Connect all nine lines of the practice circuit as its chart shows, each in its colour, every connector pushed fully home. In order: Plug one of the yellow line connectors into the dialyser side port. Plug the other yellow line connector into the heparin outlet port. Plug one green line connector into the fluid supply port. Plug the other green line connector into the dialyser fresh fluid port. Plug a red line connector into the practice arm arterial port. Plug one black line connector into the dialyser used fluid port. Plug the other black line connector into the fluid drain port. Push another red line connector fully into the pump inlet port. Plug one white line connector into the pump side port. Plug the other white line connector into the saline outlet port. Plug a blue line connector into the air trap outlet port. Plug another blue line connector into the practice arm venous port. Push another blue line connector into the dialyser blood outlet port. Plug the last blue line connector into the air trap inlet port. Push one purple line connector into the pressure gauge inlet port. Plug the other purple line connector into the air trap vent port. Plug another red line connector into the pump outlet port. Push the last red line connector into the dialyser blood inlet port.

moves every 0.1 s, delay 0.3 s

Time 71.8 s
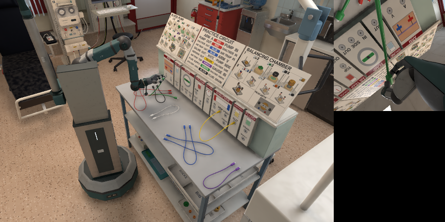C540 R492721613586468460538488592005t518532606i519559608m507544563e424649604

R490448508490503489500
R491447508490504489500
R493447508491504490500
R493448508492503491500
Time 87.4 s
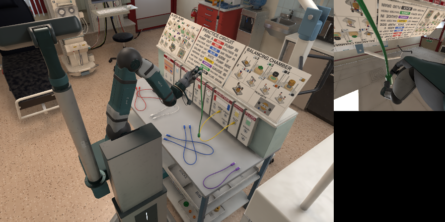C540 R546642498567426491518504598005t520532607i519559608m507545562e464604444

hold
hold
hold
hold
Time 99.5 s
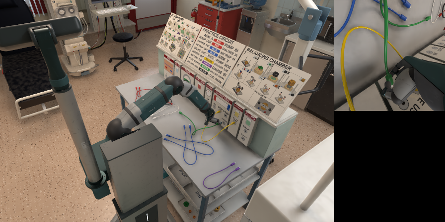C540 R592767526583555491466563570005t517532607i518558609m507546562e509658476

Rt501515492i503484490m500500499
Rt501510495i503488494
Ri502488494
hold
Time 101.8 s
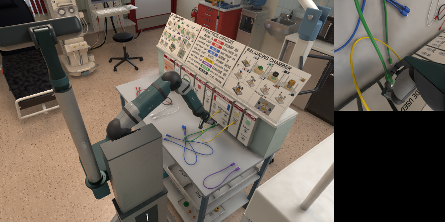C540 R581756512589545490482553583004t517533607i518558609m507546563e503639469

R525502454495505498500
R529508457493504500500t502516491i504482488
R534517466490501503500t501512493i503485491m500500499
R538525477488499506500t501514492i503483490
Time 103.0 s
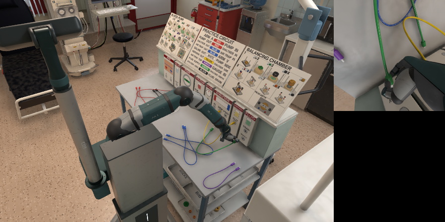C540 R615769488584549479472573562004t518533607i518558609m507546563e520663459

Rt501510495i503487493
R500499500t500509495i502488493
hold
Rt501509495
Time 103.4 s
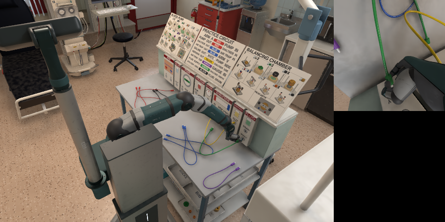C540 R618770490584551480469574560004t518533607i519558609m507546562e521666460

hold
R500500501
hold
hold
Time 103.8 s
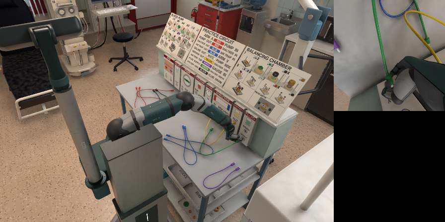C540 R618770490584550480470574560005t518533607i518559610m507546562e521666460

hold
hold
hold
hold
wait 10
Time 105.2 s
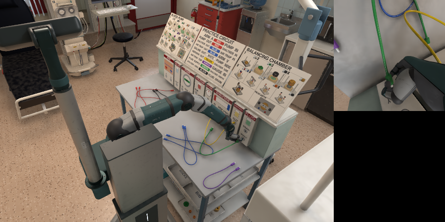C540 R618770490584550481470574560005t518533606i518559610m507546562e521666460

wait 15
Rt500509496i503486492m500500501
hold
hold
hold
hold
hold
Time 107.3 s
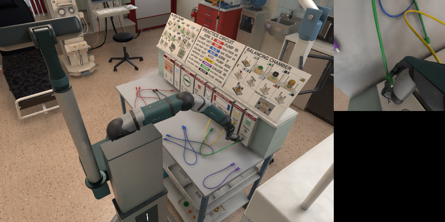C540 R618770490584550481470574560005t518532607i518559610m507546563e521666460

hold
hold
hold
hold
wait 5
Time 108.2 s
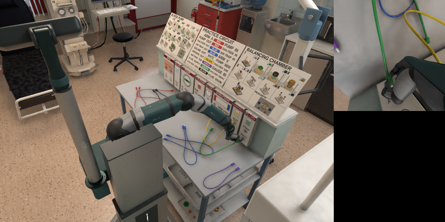C540 R618770490584550481470574560005t518532607i518558609m507546563e521666460

hold
hold
hold
hold
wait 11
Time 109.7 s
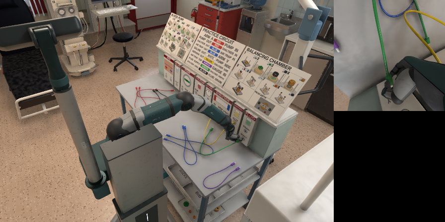C540 R618770490584550481470574560005t518532607i518558609m507546563e521666460

hold
hold
hold
hold
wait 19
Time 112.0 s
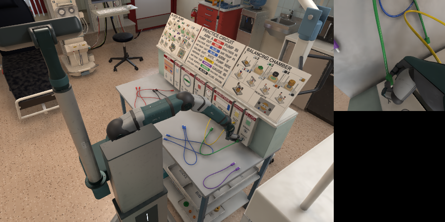C540 R618770490584550481470574560005t517532607i518558609m507546563e521666460

hold
R502500501
R504500502
R505501503
R504502503
R504501503
R504500503
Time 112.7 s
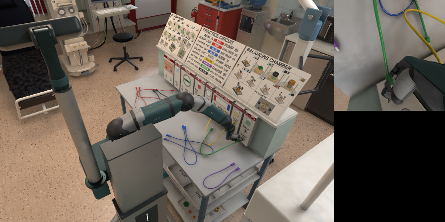C540 R619770491584550481470574560005t517532607i518558609m507546563e521668460

R505499502
R504500502
hold
R501499501500500500500i503486491
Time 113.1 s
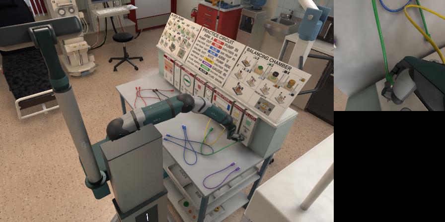C540 R621771492584550481469574560005t517532607i518558609m507546563e522670460

Rt500512494i503484489
R501499500t501514493i504482488
Rt501517491i504480486
R502498500t502519490i504479485
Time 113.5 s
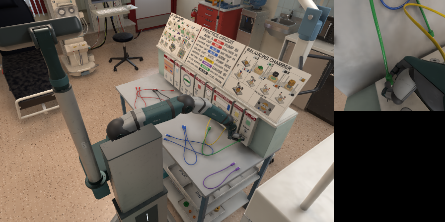C540 R622771492584551481469574560005t517532607i518558609m507546563e522671461

R504497500t502519489i504478484
R505496500
R506495501t503519490
R507495501
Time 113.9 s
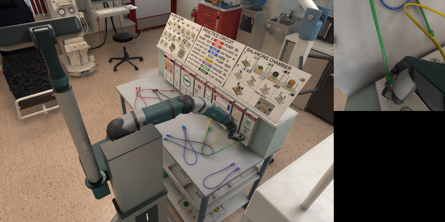C540 R622771492584551481469574560004t516533607i519558609m507546563e522671460

R508495502
R509495504
R510495505
R510495505t505518490i504478486
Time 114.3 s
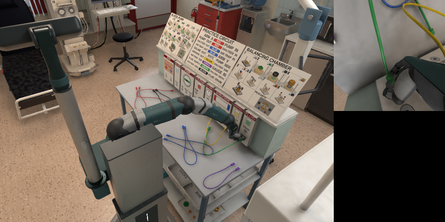C540 R624770492584551480469574559003t515534606i519559609m507546563e522673460

R499501499500500500500
hold
hold
hold
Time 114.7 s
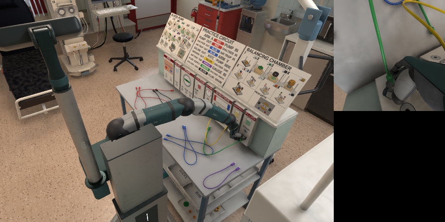C540 R625771493584551480469574559003t516534605i519559609m507545563e522674461

hold
hold
R500500499
hold
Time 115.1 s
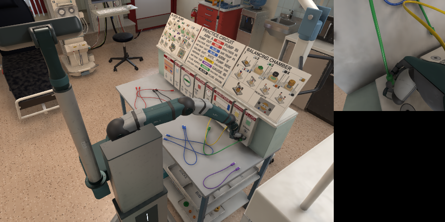C540 R625771493584551480469574559003t515534606i518559610m507546563e522674460

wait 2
Rt504513493i504483490
Rt501504499i501494498
Rt500499500i500501500
Rt500496500i500503500
R500500499t500494500i499505499
Rt500487501i498513498m500499505
Rt502491502i499513497m500499506
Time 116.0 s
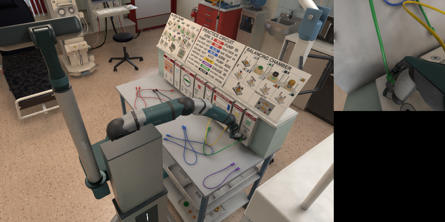C540 R625771492584551480469574559008t514532606i518562610m507546563e522674460

Rt502496500i499506498m500500506
Ri500500499m500500506
Ri500497500m500499505
Rm500499504
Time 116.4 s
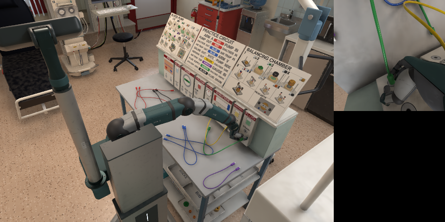C540 R625771492584551480469574559022t516522607i516574607m507545569e522674460

hold
hold
hold
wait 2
R493496501
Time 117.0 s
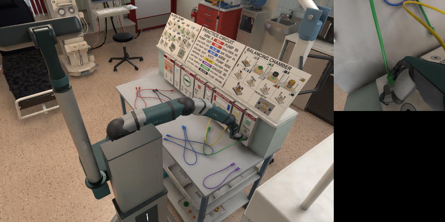C540 R624771492584551480469574559020t516523606i517571607m507544574e522674460

R485491500
R477484494
R471479487
R467474482501502501500
R465471480502505501500
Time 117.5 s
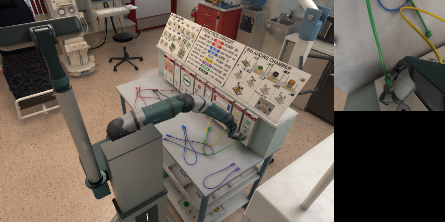C540 R617766491584551481469574560020t516523606i517571607m507544574e520665460

R468471481505510502500
R473474484508514503500
R479478488509516503500
R482482491509516503500
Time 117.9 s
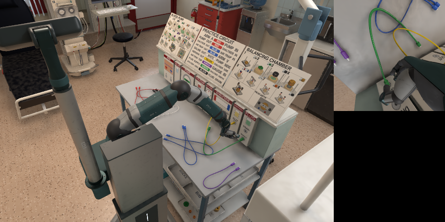C540 R604755484582553477472571565020t516523606i517571607m507544574e513644457

R485485492510516502500
R487486493510516502500
R488487494509515503500
R488487494509515503500
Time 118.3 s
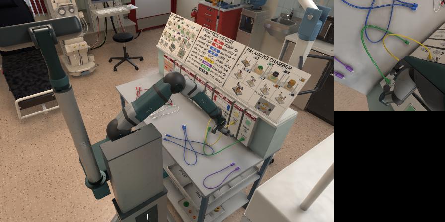C540 R596748479573559467487560579020t516523606i517571607m507544574e507634454

R489487494510516502500
R489487494510516502500
R489487494510515502500
R489487494510515502500
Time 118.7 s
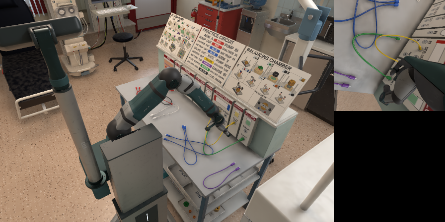C540 R590742477563567460504548588020t516523606i517571607m507544574e502628451

R488488495509514503500
R488489497508513503500
R493493498505508501500
R498497499502503500500
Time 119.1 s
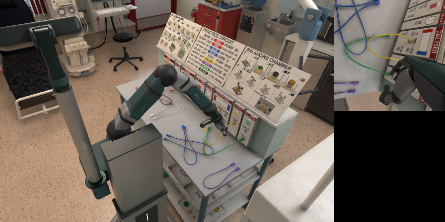C540 R584737474550576458524534591020t516523606i517571607m507544574e497622449

hold
hold
B501500500
B509500500
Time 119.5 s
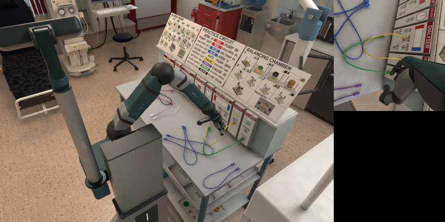C540 R583735474547578458529531591020t516523606i517571607m507544574e496620448

B524500500
B539500501
B549500501
B552500501
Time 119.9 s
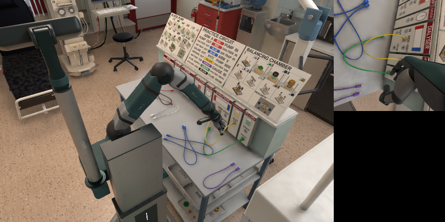C540 R580735479547578458529531591020t516523606i517571607m507544574e493620451

B548500500
B537500500
B522500500
hold
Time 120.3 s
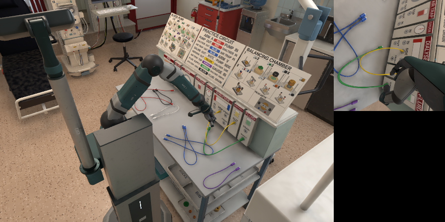C540 R568735497547578458529531591020t516523606i517571607m507544574e482620469

hold
hold
hold
R499500502
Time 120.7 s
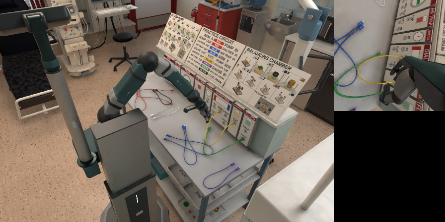C540 R566735499547578458529531591020t516523606i517571607m507544574e479620474

hold
hold
R501501502504506501500
R503502504508512502500
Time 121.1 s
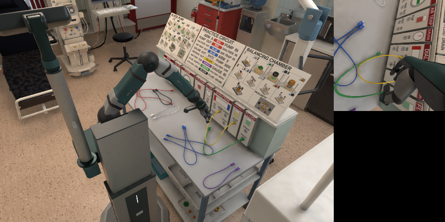C540 R566735500547578458529531591020t516523606i517571607m507544574e479621474

R505503505510514502500
R505503505511515502500
R504503505511515502500
R504502505511515502500
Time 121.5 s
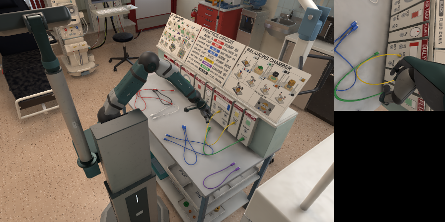C540 R567736501540583460540523589020t516523606i517571607m507544574e480622474

R505502505512515502500
R505502504512515502500
R504502504511515503500
R504502504511515503500
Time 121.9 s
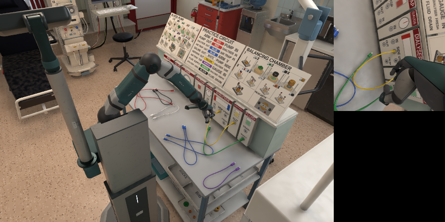C540 R569738504527591468561509578020t516523606i517571607m507544574e482623474

R505503504512515502500
R506503504512515502500
R506503505512515502500
R505503505512514502500
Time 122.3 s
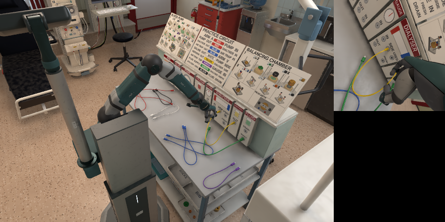C540 R570739506518596478575501566020t516523606i517571607m507544574e483625474

R504503504512514502500
R504502504512514502500
R504502504512514502500
R504502504512514503500
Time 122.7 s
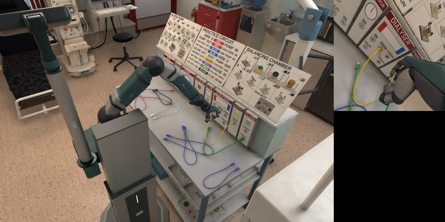C540 R572741509511599494589493545020t516523606i517571607m507544574e485627475

R505503504513515503500
R505503504513514502500
R505504504513514502500
R505505505513514503500
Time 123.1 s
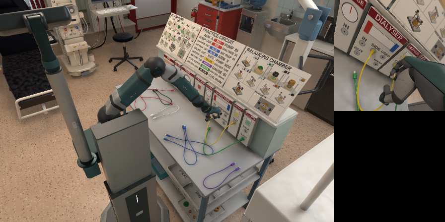C540 R574741511507599509596491526020t516523606i517571607m507544574e487628475

R505506505513514503500
R505507505513513502500
R505508505513513502500
R505511505513513503500
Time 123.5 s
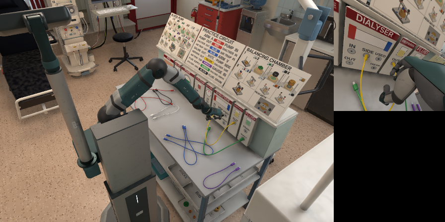C540 R576743514507596526600492503020t516523606i517571607m507544574e489631476

R506518505513513503500
R508527506511511502500
R508539505507506501500
R508548505
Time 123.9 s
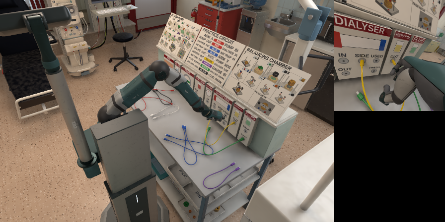C540 R579748516510590542598498483020t516523606i517571607m507544574e492635477

R505551510501499500500
R500547517500497499500
R493535526500495499500
R487522532500494500500
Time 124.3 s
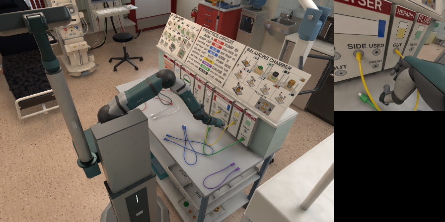C540 R582767520511587547597501477020t516523606i517571607m507544574e500651481

R487514529500495500500
R490509521500496499500t501500500
R494505512
R498501504500499500500
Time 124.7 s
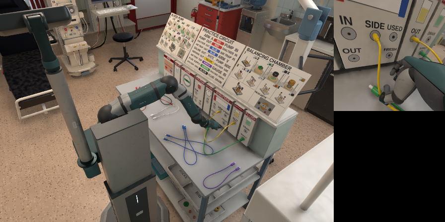C540 R578778532507587548599500485020t516523606i517571607m507544574e501660488

hold
Rt500499501
Rt499499501
hold
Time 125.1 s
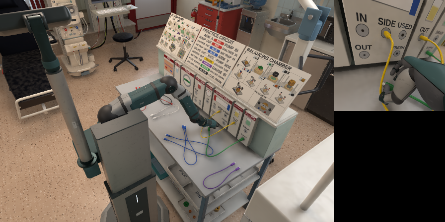C540 R576779535506587548599500487020t517523607i517571607m507544574e501661489

R500500501
hold
R499501500
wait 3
R498506496
R496512493500501500500
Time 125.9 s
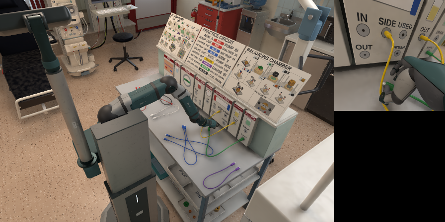C540 R576780535506587548599500487020t517523607i517571607m507544574e501661489

R497514493t500500499
R498513495
R499511498
R500509499
